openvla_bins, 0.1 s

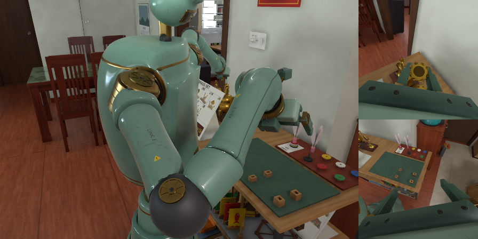R 276 23 683, 55 43 71, 77 6 -63, 110. L 286 -280 1714, 29 21 93, 94 12 -32, 36. Base. Camera 720, -1 -91 -41

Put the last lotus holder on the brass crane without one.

128 128 128 128 128 128 255 127 128 131 129 125 126 0 128 128 128
